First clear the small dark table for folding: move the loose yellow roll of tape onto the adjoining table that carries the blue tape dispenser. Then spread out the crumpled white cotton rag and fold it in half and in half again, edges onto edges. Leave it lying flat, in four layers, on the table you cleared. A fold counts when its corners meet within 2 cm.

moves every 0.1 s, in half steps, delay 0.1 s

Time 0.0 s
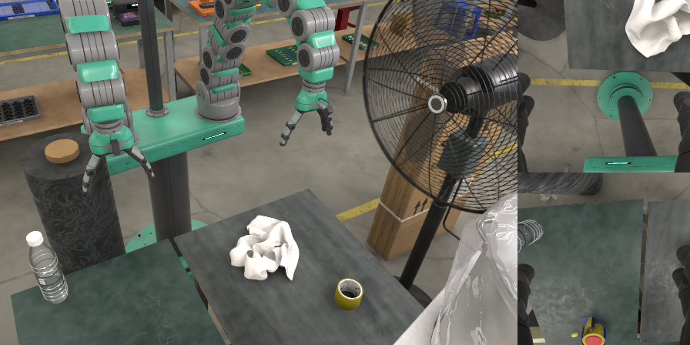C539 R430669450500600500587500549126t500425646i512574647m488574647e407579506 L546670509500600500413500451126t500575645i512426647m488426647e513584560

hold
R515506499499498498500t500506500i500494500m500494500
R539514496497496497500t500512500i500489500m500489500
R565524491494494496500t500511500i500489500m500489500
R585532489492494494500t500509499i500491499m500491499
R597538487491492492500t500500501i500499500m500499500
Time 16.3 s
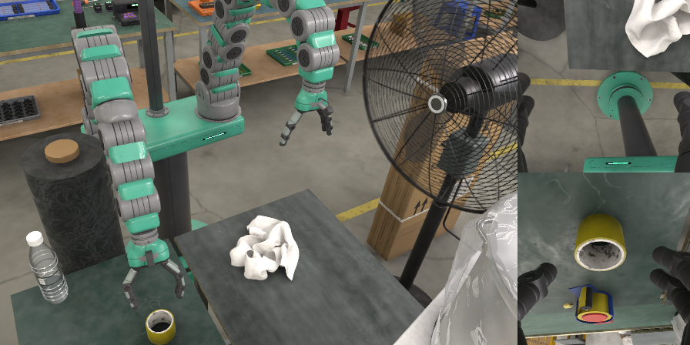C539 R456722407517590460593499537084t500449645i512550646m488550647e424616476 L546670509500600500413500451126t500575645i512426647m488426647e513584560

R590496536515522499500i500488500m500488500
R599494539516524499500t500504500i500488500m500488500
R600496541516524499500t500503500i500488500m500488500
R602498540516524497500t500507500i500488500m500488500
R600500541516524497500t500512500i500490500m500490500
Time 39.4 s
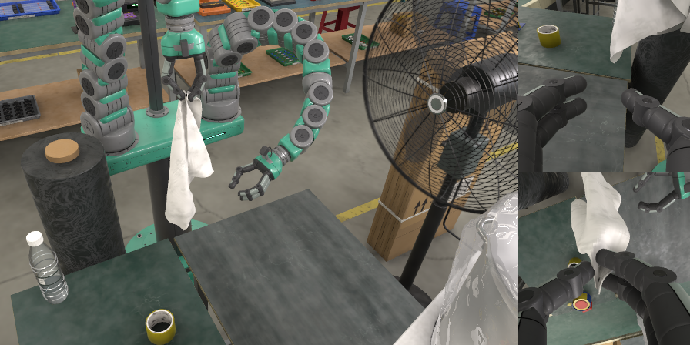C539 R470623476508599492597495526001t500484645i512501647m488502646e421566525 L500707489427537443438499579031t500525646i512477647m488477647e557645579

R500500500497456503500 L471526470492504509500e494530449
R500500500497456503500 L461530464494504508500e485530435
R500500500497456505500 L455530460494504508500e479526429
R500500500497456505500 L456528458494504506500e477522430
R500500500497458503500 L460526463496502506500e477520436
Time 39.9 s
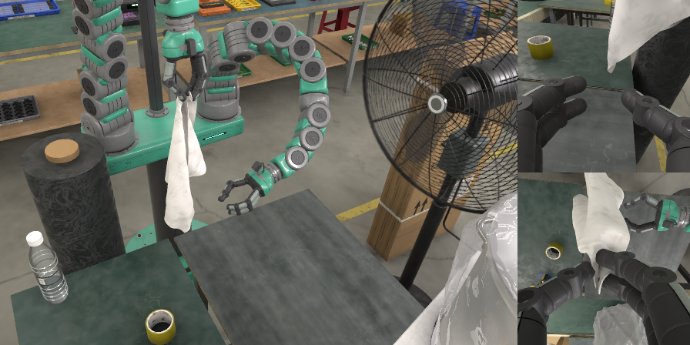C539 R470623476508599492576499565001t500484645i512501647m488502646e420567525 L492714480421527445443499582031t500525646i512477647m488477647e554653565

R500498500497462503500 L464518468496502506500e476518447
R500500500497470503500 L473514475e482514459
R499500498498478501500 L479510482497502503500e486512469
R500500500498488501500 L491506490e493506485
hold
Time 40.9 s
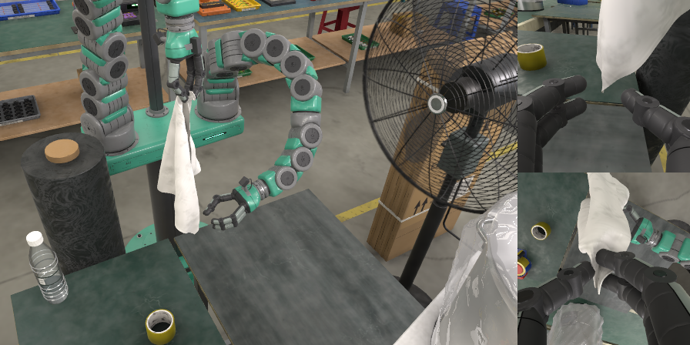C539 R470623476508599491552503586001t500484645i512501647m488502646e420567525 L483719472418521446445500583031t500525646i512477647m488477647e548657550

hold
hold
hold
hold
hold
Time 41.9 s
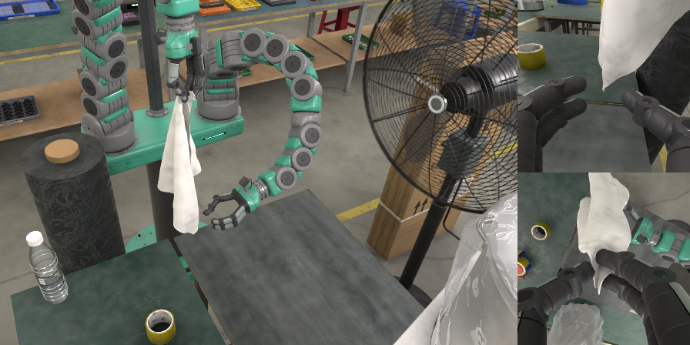C539 R470623476508599491552503586001t500484645i512501647m488502646e420567525 L483719472418521446445500583031t500525646i512477647m488477647e548657550

hold
L488504496497496503500
L477510493494492508500
L467514490493488511500e490540501
L467514490493486511500e490538495
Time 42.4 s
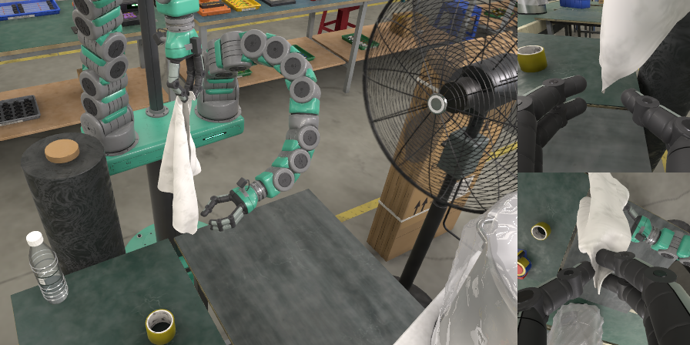C539 R470623476508599491552503586001t500484645i512501647m488502646e420567525 L480720471419518444443500582031t500525646i512477647m488477647e548660551

L466510486492488509500e485530488
L468506481494492506500e481522481
L476504478496494506500e480516479
L481502481497496503500e484512482
L488500489e491506490
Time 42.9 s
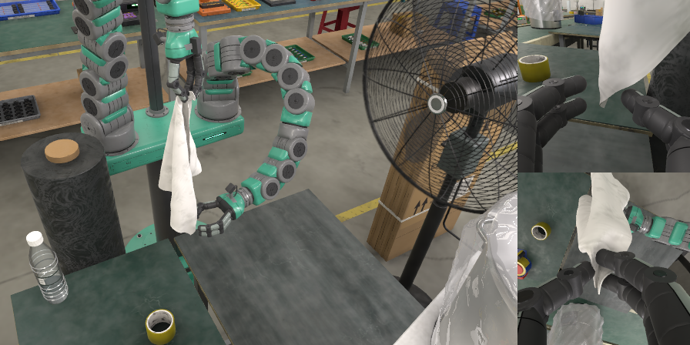C539 R470623476508599491552503585001t500484645i512501647m488502646e420567525 L473722467424508436435500576031t500525646i512477647m488477647e544668548

Le497502497
hold
hold
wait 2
L500500500501500502500t500496500i500503500m500503500
L500500500499500503500t500495500i500505500m500505500e501500491
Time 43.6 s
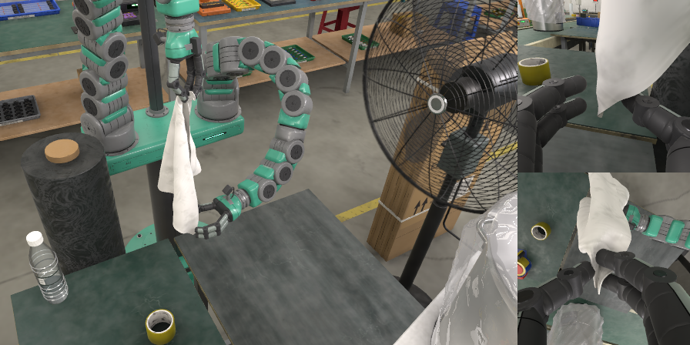C539 R470623476508599491552503586001t500484645i512501647m488502646e420567525 L471722465424508435435500576031t500525646i512477647m488477647e542668547

Lt500495500
Lt500495500i500505500m500505500
Lt500495500i500505500m500505500
Lt500495500i500505500m500505500
Lt500495500i500505500m500505500
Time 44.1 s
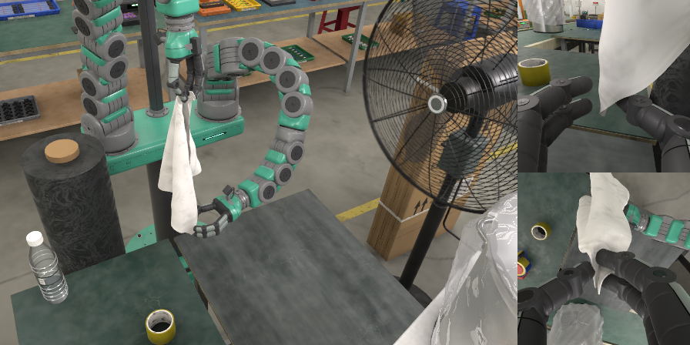C539 R470623476508599491552503586001t500484645i512501647m488502646e420567525 L471722465424506435435500576018t500518646i512483647m488483647e542668545

Lt500495500i500505500m500505500
Lt500495500i500505500m500505500
Lt500495500i500505500m500505500
Lt500495500i500505500m500505500
Lt500495500i500505500m500505500
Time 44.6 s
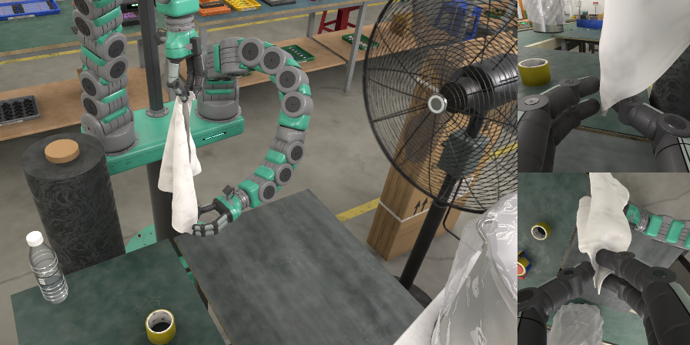C539 R470623476508599491552503586001t500484645i512501647m488502646e420567525 L471722465424506435435500576003t500510646i512490647m488490647e542668545

Lt500495500i500505500m500505500
Lt500494500i500506500m500506500
Lt500498499i500507499m500507499
Lt500493497i500506498m500506498
Lt500486494i500511495m500511495
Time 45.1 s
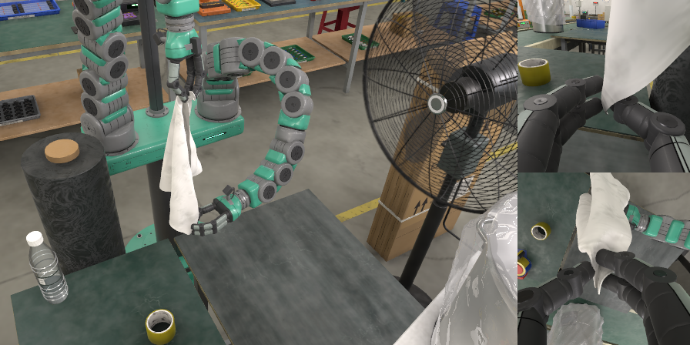C539 R470623476508599491552503586001t500484645i512501647m488502646e420567525 L471722465424506435435500576000t500508648i512493648m488493649e542668545

Lt500480491i500514493m500514493
Lt500480490i500515493m500515493
Lm500515492
hold
hold
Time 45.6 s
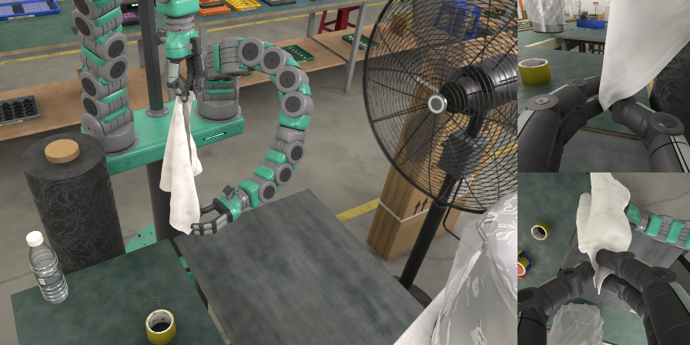C539 R470623476508599491552503586001t500484645i512501647m488502646e420567525 L471722465424506435435500576000t500505646i512495648m488494648e542668545

hold
hold
hold
hold
hold
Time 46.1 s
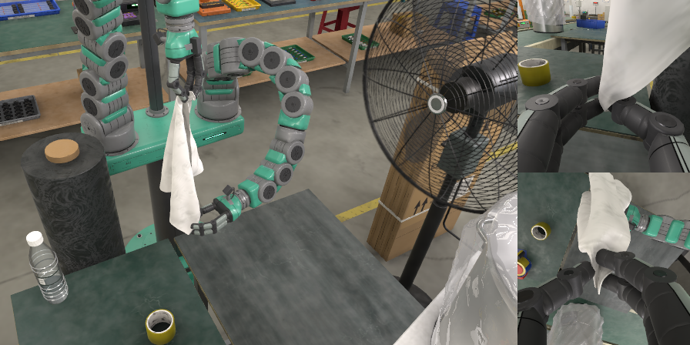C539 R470623476508599491552503586001t500484645i512501647m488502646e420567525 L471722465424506435435500576000t500505646i512495648m488494648e542668545

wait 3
R497502499501508497500 L513490508503500497500
R494504496502514493500 L530476520506500492500
R492508494501522491500 L546460531510500486500
R490512495503530489500 L556454541513502481500
R487512494502536487500 L568444547514502479500
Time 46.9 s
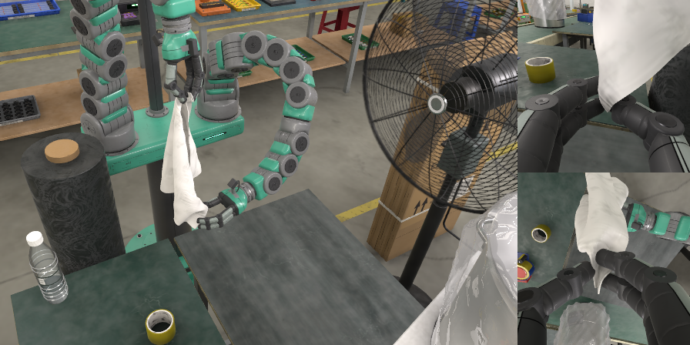C539 R469624475511599491559500580001t500484645i512501647m488502646e417567524 L477718469425513435435501576000t500505646i512495648m488495648e546660551

R487510492501538485500 L574440551515502476500
R487514494502536487500 L574436551515502476500
R492518494502536487500 L571438550516502478500m500514493e480372542
R492524496506536485500 L566434548514502479500e466376539
R496528499511536484500 L560432548516502478500
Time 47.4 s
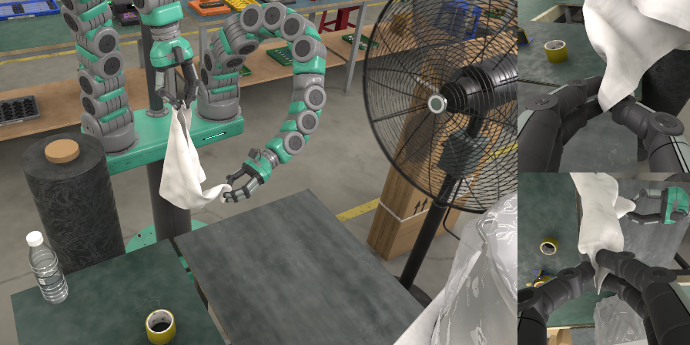C539 R466628473520597488582490557001t500484645i512501647m488502646e408567526 L495703482430536439435504576000t500505646i512494648m488495647e548629565

R500530500517536482500 L552428544515502476500
R503534501523538482500 L551430540517502475500
R503540503525538481500 L550422542517502475500
R504542505525538481500 L550420544517502475500
R506544504525538479500 L551416546517502475500
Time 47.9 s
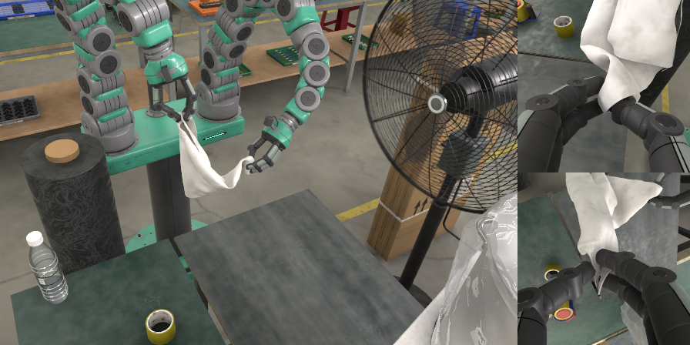C539 R467637474531595496593470524001t500484645i512501647m488502646e401570522 L510685494440559446437507577000t500505646i512494648m488495647e533601574

R508546504525538479500 L552418544517502475500
R508546506525538479500 L548416543517504475500
R511548509525538481500 L545420540517504473500
R516550511528536482500 L537426534517502475500
R522552516533532485500 L531430530517502475500
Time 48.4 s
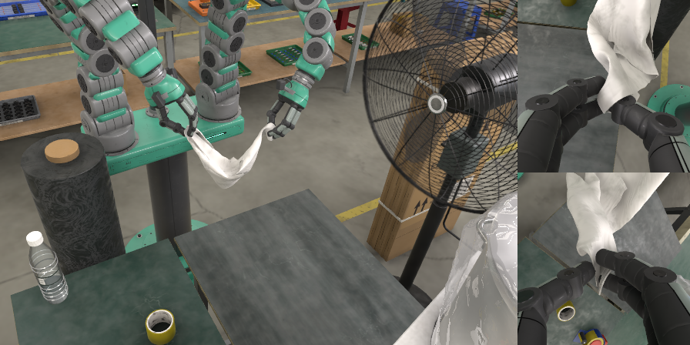C539 R469649475548588503587453483001t500484645i512501647m488502646e392576518 L523664506455578456440510579000t500505646i512494648m488495647e517583580

R532552519538526487500 L525434523515502476500
R537554523544522492500 L519436519516502478500
R542558526544522494500 L514440516514502479500
R545558529544522492500 L509442514514502479500
R545558529544522492500 L506444513516500478500
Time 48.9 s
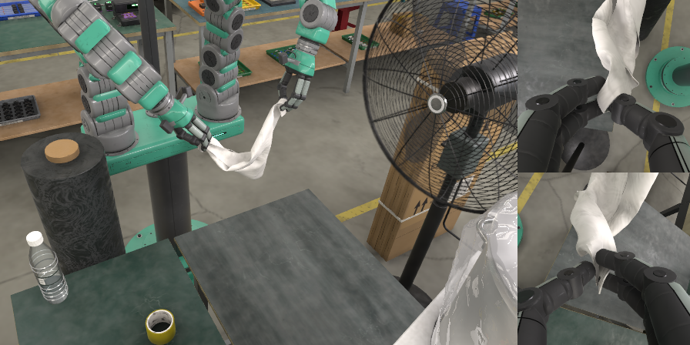C539 R478663481558579519574459447001t500484645i512501647m488502646e393586507 L530647513473591469443511581000t500505646i512494648m488495647e505574579

R545560529546522491500 L508444512516500478500
R545560529546522491500 L510446511514502479500
R546558531544522492500 L508446512514502479500
R544556530542520493500 L508448510514500479500
R540552527540518493500 L506450511515500480500
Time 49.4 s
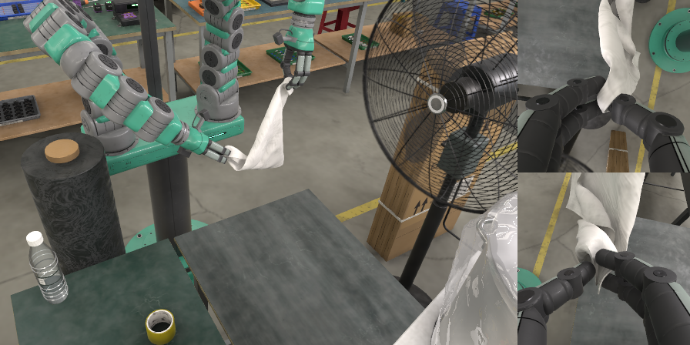C539 R490678490569563536559481421000t500484645i512501647m488502646e395602493 L532633516493598481446512583000t500505646i512494648m488496647e497570577

R532542521532516494500 L505460509511502484500
R523530518523512494500 L504472507509502489500
R511518509512506498500 L503484503
R504508501 L503494501
R501500497500502500500
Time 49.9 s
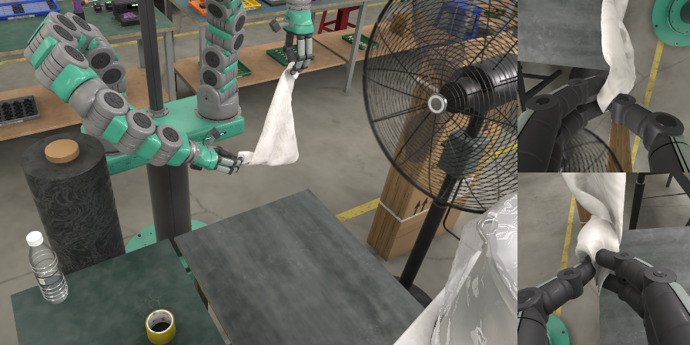C539 R498687495576550542549500413000t500484645i512501647m488502646e396617485 L534623519505599490448511585000t500505646i512494648m488496647e495569574

hold
hold
hold
hold
hold
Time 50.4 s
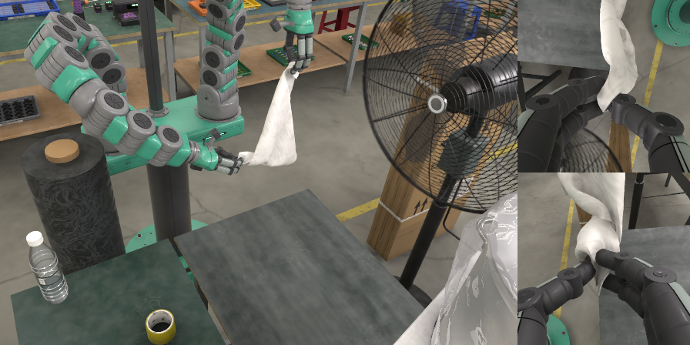C539 R498687495576550541548500412000t500484645i512501647m488502646e396617485 L534623519505599490448511584000t500505646i512494648m488496647e495569574

hold
hold
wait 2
Rt500512495i500491495m500493496
Rt500504498i500504498m500504499
Rt500494500i500518500m500517501
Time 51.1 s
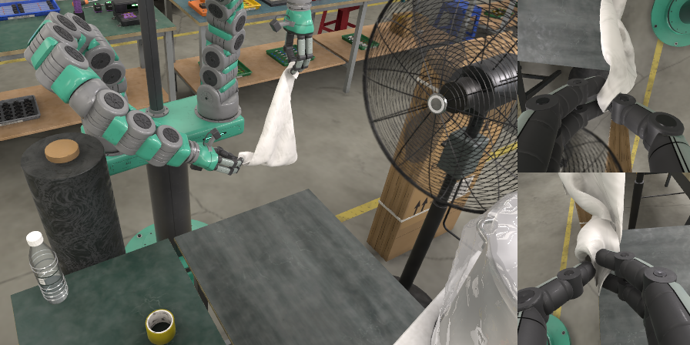C539 R498687495576550541548500412001t500484645i512501647m488502646e396617485 L534623519505599490448511584000t500505646i512494648m488496647e495569574

Rt500491501i500520500m500521501
Rt500490502i500520501m500518501
Ri500511500m500510500
Rt500498500i500505500m500503500
hold
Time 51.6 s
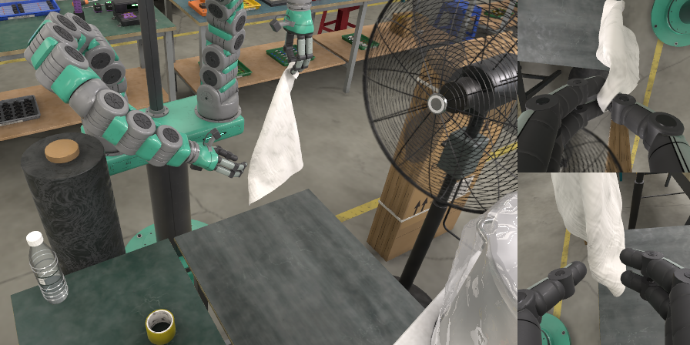C539 R498687495576550541548500412031t500475646i512523646m488524646e396617485 L534623519505599490448511584000t500505646i512494648m488496647e495569574

R498500501
R495498497
R490494495
R487492492
R487490492
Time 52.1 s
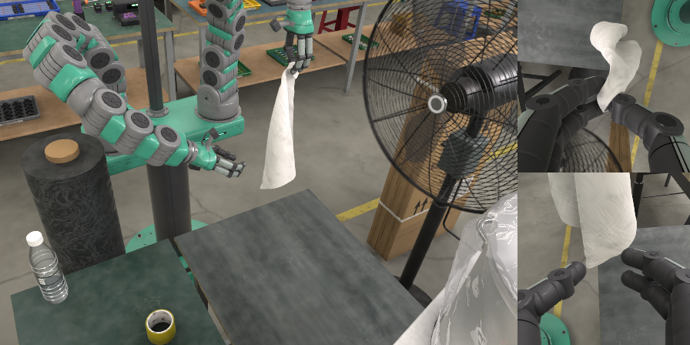C539 R497686494576550541548500412032t500475645i512524646m488524646e395617485 L534623519505599490448511584000t500505646i512494648m488496647e495569574

R487492494
R490494495
hold
hold
hold
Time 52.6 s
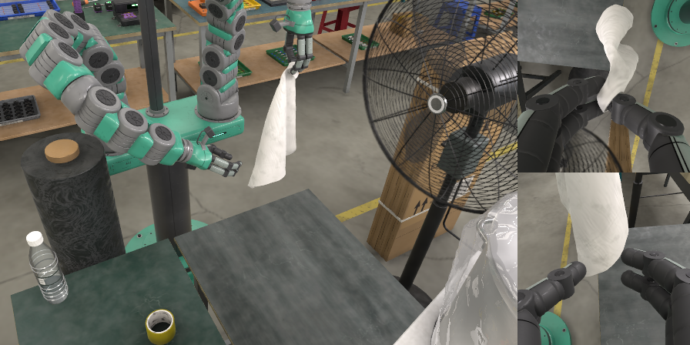C539 R494685493576550541548500412032t500475645i512524646m488524646e393615486 L534623519505599490448511584000t500505646i512494648m488496647e495569574

hold
hold
hold
hold
hold
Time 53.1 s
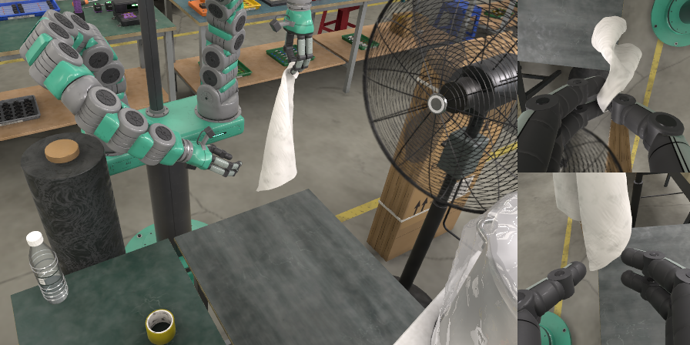C539 R494685493576550541548500412032t500475645i512524646m488524646e393615485 L534623519505599490448511584000t500505646i512494648m488496647e495569574

hold
hold
hold
hold
hold
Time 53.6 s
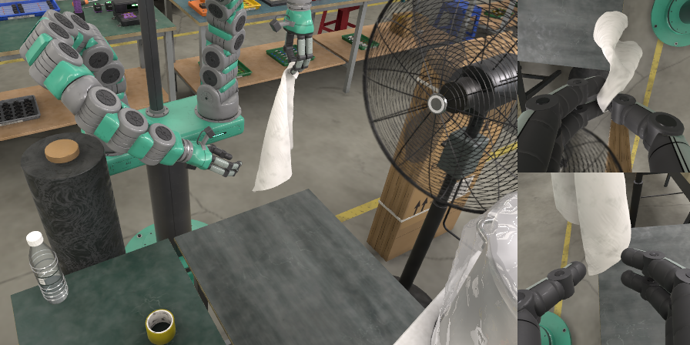C539 R494685493576550541548500412032t500475645i512524646m488524646e393615485 L534623519505599490448511584000t500505646i512494648m488496647e495569574

hold
hold
hold
hold
hold
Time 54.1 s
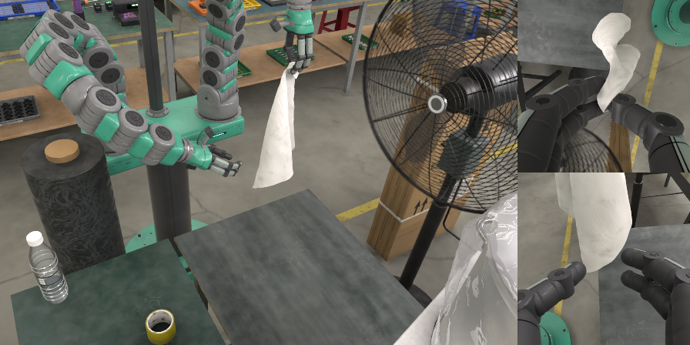C539 R494685493576550541548500412032t500475645i512524646m488524646e393615485 L534623519505599490448511584000t500505646i512494648m488496647e495569574

hold
hold
hold
hold
hold
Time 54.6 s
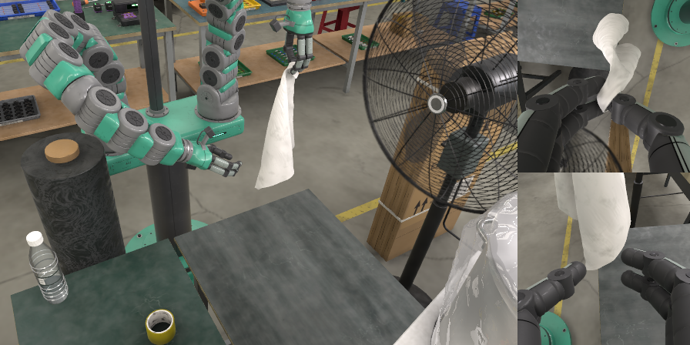C539 R494685493576550541548500412032t500475645i512524646m488524646e393615485 L534623519505599490448511584000t500505646i512494648m488496647e495569574

hold
hold
hold
hold
hold
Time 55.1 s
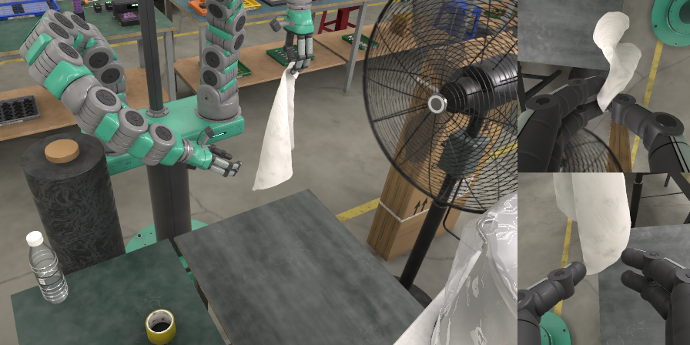C539 R494685493576550541548500412032t500475645i512524646m488524646e393615485 L534623519505599490448511584000t500505646i512494648m488496647e495569574

hold
hold
hold
hold
hold
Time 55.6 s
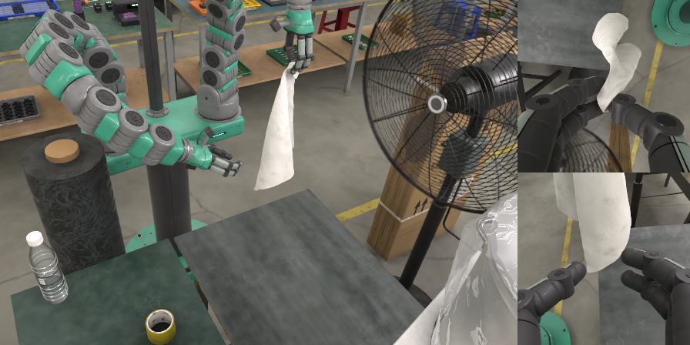C539 R494685493576550541548500412032t500475645i512524646m488524646e393615485 L534623519505599490448511584000t500505646i512494648m488496647e495569574

hold
hold
hold
hold
hold
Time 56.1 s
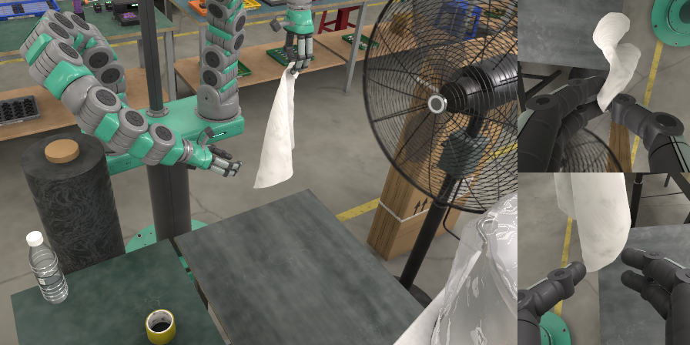C539 R494685493576550541548500412032t500475645i512524646m488524646e393615485 L534623519505599490448511584000t500505646i512494648m488496647e495569574

L500500500500488500500
R503500501501500497500 L503500501499474503500
R503502503 L505500503497460503500
R505504503501500497500 L508500504497450503500
R505502503503500495500 L508500504497442505500
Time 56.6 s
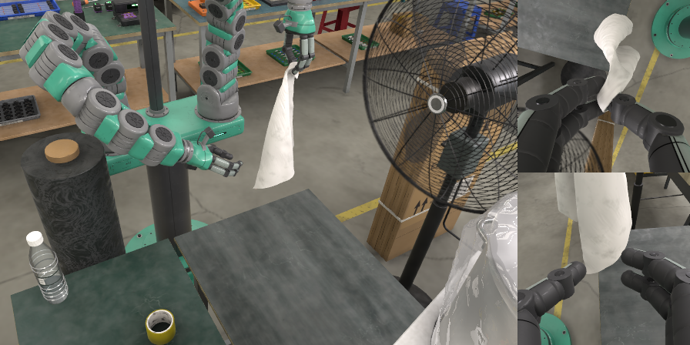C539 R495685493577549542548500412032t500475645i512524646m488524646e393616485 L535623519505599490431511571000t500505646i512494648m488496646e495569574

R505502503503500495500 L508500504496438506500
R505502503503500495500 L508500506496436506500
R507504502503500495500 L508498506496434506500
R507504502503500495500 L508498504496434506500
R507504502503500495500 L508500504496434506500
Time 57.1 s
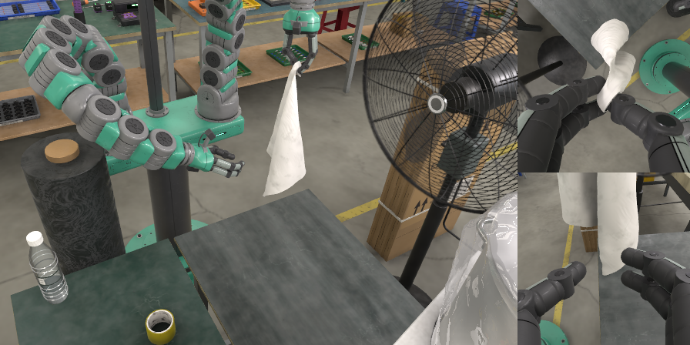C539 R496686494579545543548500412032t500475645i512524646m488524646e392620483 L537623520506599490404509528000t500504646i512494648m488497646e495569575

R508502504503500495500 L508500504496436506500
R508502504503500495500 L508500504497436505500
R508504504503500495500 L508500504497434505500m500511495
R510506505503500495500 L508500506496434506500
R511504507503500495500 L508500506496434506500
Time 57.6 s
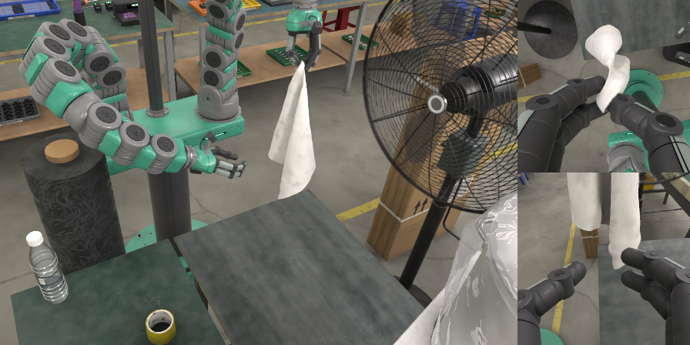C539 R498687495581539544548500412032t500475645i512524646m488524646e392625482 L539623521507599490407503464000t500504646i512494648m488498646e496570575

R510504505503500495500 L508500506496434506500
R510506505e511508494 L508500504496434508500
R513506506503500497500e513506494 L508500504494434508500
R513506506503500495500e511512494 L510500505496434506500
R513506506503500495500 L508500504496436506500
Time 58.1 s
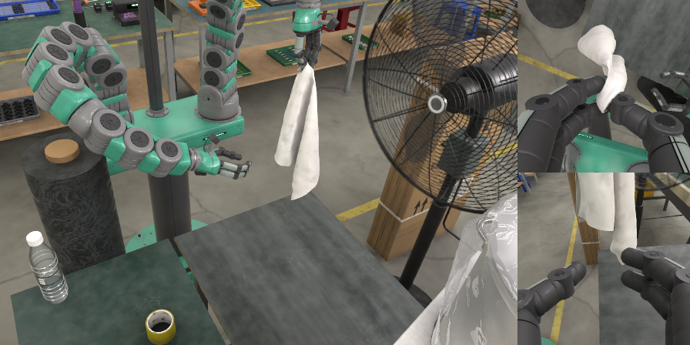C539 R502688497582535545548500412032t500475645i512524646m488524646e393628480 L541623523507599490443496418000t500504645i512494648m488499646e497570575

R513508508503500495500 L508500504496436506500
R513508508503500495500e511514494 L508500504496436506500
R513506506503500495500e513508494 L508500504496440506500
R511506507 L506500504496446506500
R508504506501498497500 L506500504497458505500
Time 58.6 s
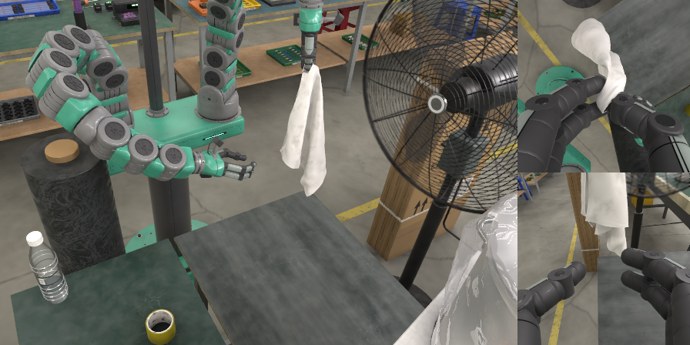C539 R505690498583531546548500412032t500475645i512524646m488524646e396632479 L543623524507599490495490401000t500504645i512494648m488499646e498570575

R506502504501498497500 L503500503499470503500
L503500501499484503500
hold
hold
hold
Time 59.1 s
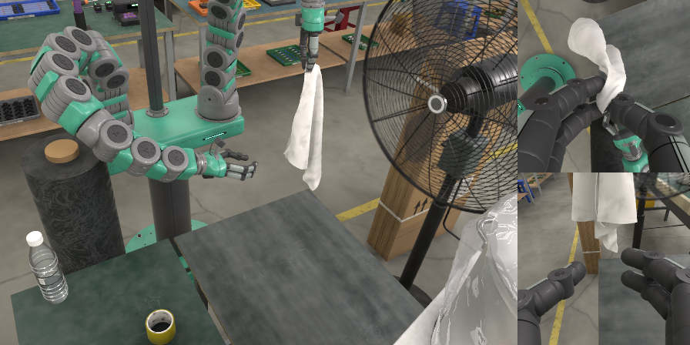C539 R506690499583529547549500413032t500475645i512524646m488524646e397634478 L544623524507599490513489402000t500504645i512494648m488499646e499570576

R500500500
hold
hold
hold
hold
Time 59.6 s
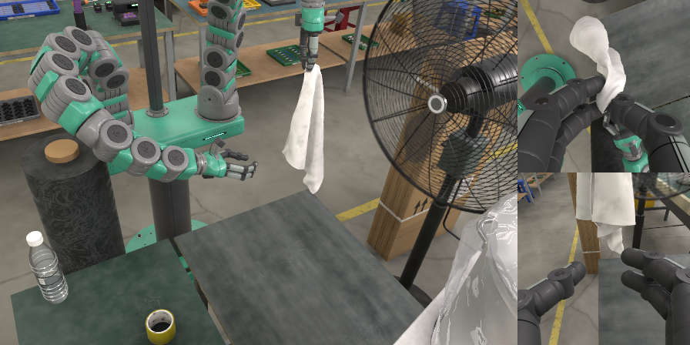C539 R506690499583529547549500413032t500475645i512524646m488524646e397634478 L544623524507599490513489401000t500504645i512494648m488499646e499570576

hold
hold
hold
hold
hold
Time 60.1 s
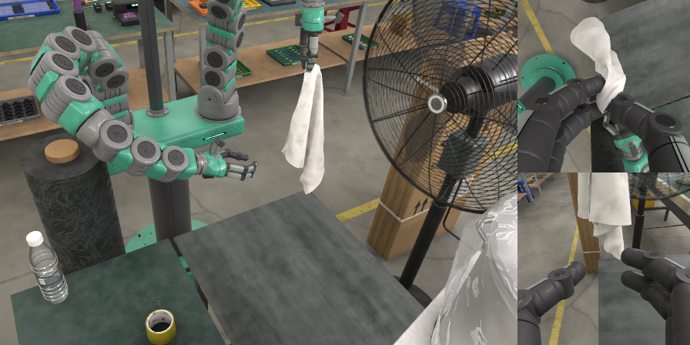C539 R506690499583529547549500413032t500475645i512524646m488524646e397634478 L544623524507599490513489401000t500504645i512494648m488499646e499570576

hold
hold
hold
hold
hold
